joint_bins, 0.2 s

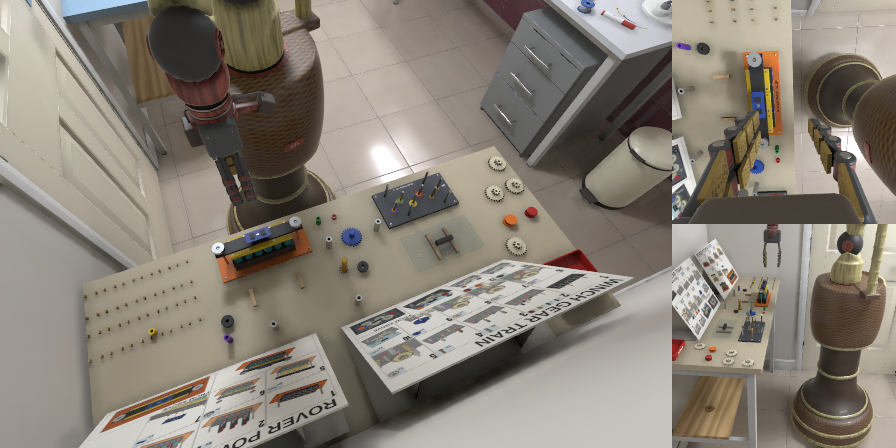R joints 31 -7 34 111 -1 42 72, 392 -220 225, 0 -1 -100, -98 22 0, 60. Torso joints 250. Base. Camera 812 -298 774, -38 29 -88, 57 82 2

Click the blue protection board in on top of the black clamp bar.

done
